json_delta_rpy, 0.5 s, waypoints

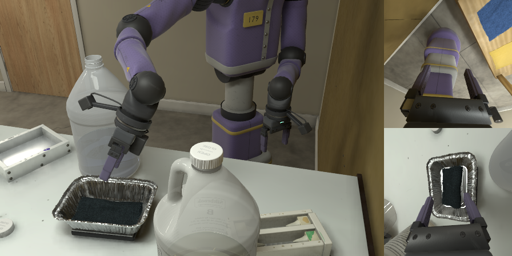R 314 -533 990, -4 -50 -86, -81 53 -27, 60. L 225 -29 831, 0 0 -100, 0 -100 0, 68. Camera 922 -674 1428, -76 41 -50, 48 88 -2

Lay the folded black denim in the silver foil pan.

{"right": {"position": {"x": -15.8, "y": 18.6, "z": 48.4}, "rotation": {"roll": 0.4, "pitch": 0.0, "yaw": -0.2}, "grip": 1.00}, "left": {"position": {"x": 0.5, "y": 0.1, "z": 0.4}, "rotation": {"roll": -0.1, "pitch": -0.1, "yaw": 0.0}}}
